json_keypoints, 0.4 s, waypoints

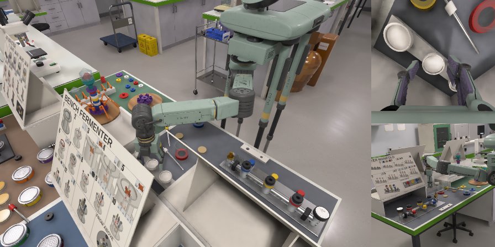R 842 11 57, 0 0 -100, -64 77 0, 66. Base. Camera 1098 486 729, -52 -54 -66, -71 70 -2
{"arm": {"points": [842.2, 11.4, 177.5, 869.8, -21.6, 57.5, 814.7, 44.1, 57.4]}, "base": [0.0, 0.0, 0.000]}

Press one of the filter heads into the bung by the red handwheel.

{"arm": {"points": [842.2, 11.4, 177.6, 861.8, -12.0, 57.7, 822.8, 34.6, 57.6]}}
